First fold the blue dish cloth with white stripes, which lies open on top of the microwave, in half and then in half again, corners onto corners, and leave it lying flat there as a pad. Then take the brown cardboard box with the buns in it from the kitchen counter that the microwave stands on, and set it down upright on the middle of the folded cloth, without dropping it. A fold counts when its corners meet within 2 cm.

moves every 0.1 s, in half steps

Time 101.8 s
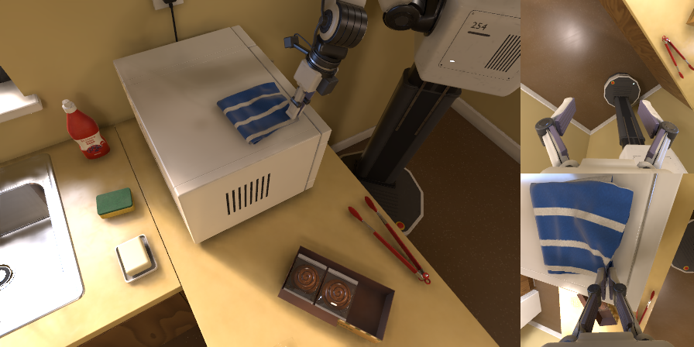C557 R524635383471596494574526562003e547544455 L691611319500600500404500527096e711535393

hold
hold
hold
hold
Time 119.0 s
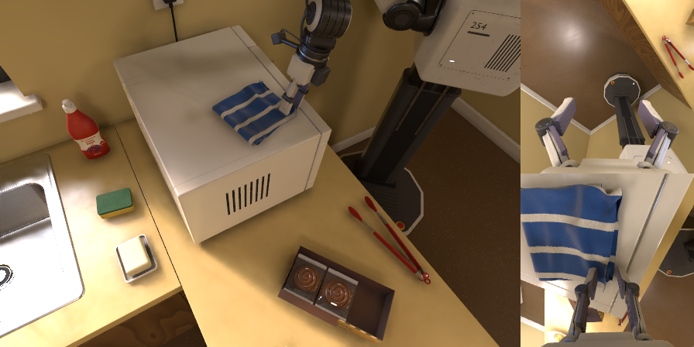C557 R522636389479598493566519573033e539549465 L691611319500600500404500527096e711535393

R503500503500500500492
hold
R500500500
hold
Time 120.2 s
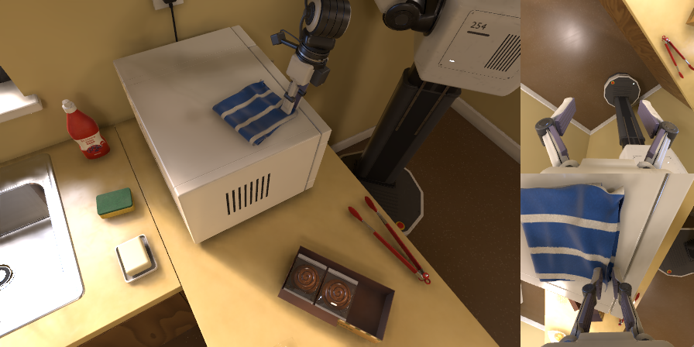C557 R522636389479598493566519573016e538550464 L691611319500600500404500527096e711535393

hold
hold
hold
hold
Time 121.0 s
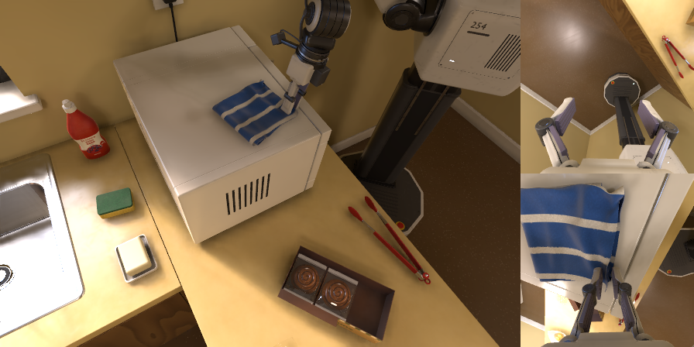C557 R522636389479598493566519573016e538550464 L691611319500600500404500527096e711535393

hold
hold
hold
hold
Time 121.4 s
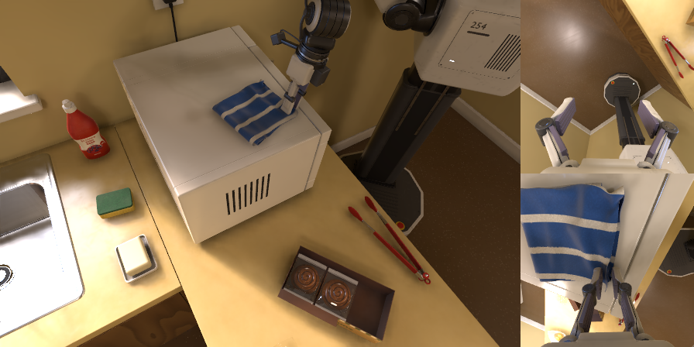C557 R522636389479598493566519573016e538550464 L691611319500600500404500527096e711535393

hold
hold
hold
hold
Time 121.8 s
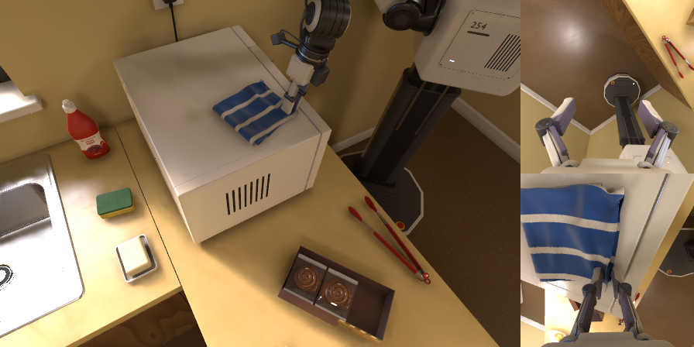C557 R522636389479598493566519573016e538550464 L691611319500600500404500527096e711535393

hold
hold
hold
hold
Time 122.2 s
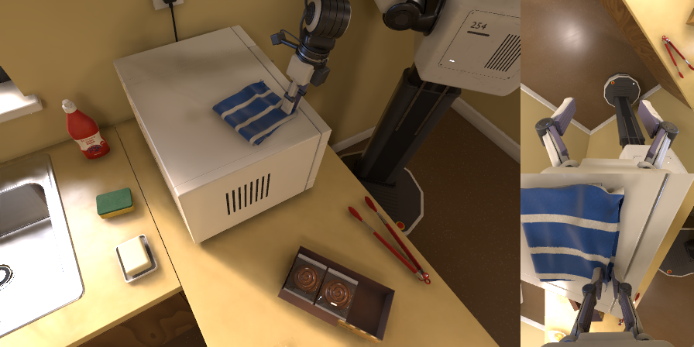C557 R522636389479598493566519573016e538550464 L691611319500600500404500527096e711535393

hold
hold
hold
hold
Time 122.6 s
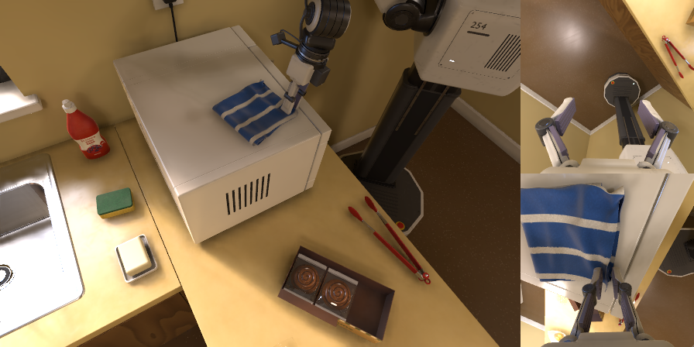C557 R522636389479598493566519573016e538550464 L691611319500600500404500527096e711535393

hold
hold
hold
hold
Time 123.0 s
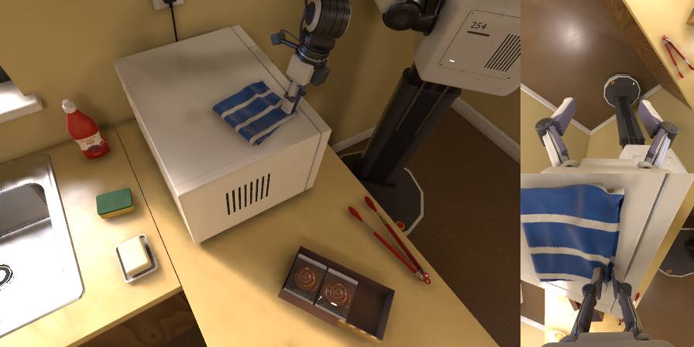C557 R522636389479598493566519573016e538550464 L691611319500600500404500527096e711535393

hold
hold
hold
hold
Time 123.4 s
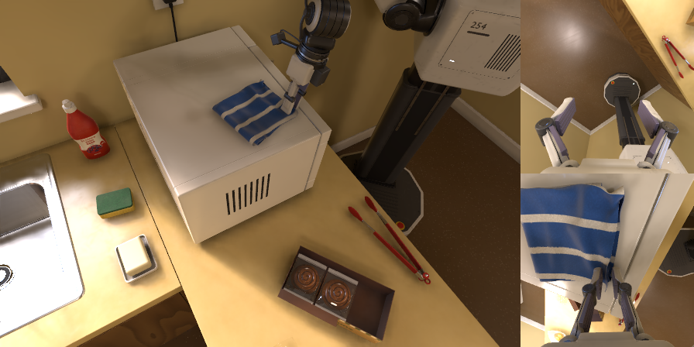C557 R522636389479598493566519573016e538550464 L691611319500600500404500527096e711535393

hold
hold
hold
hold
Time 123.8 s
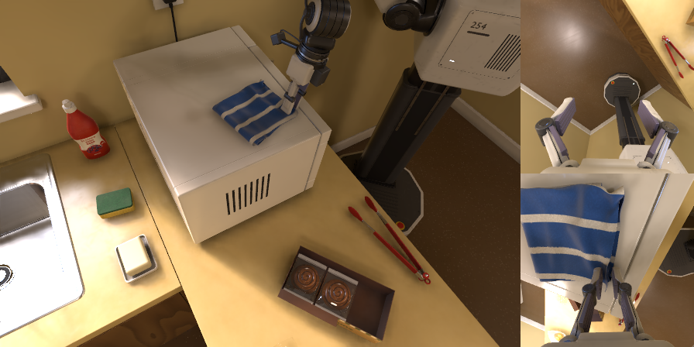C557 R522636389479598493566519573016e538550464 L691611319500600500404500527096e711535393

hold
hold
hold
hold
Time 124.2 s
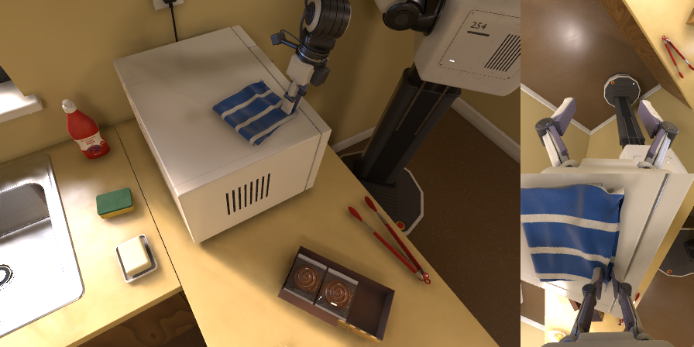C557 R522636389479598493566519573016e538550464 L691611319500600500404500527096e711535393

hold
hold
hold
hold
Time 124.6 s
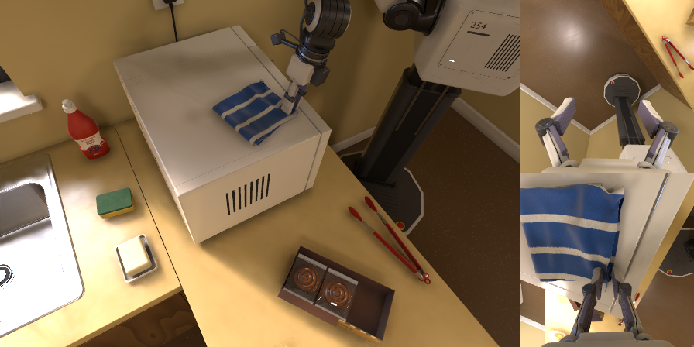C557 R522636389479598493566519573016e538550464 L691611319500600500404500527096e711535393

R502498504500500500493
hold
R503496501
hold
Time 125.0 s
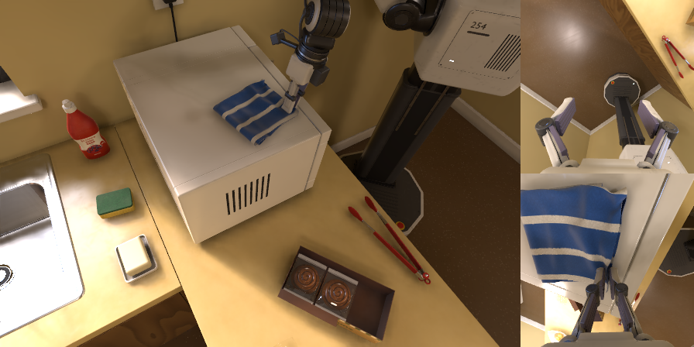C557 R522636389479598493566519573007e538550464 L691611319500600500404500527096e711535393

R503498501500500500495
hold
hold
hold
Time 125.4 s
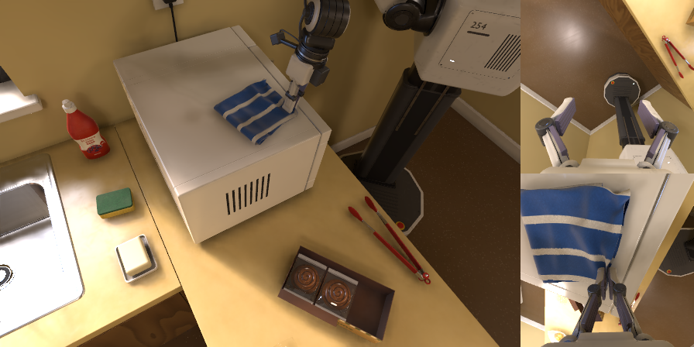C557 R522636389480598493566519573003e538550464 L691611319500600500404500527096e711535393

R503496501
hold
R500490500
R497480497
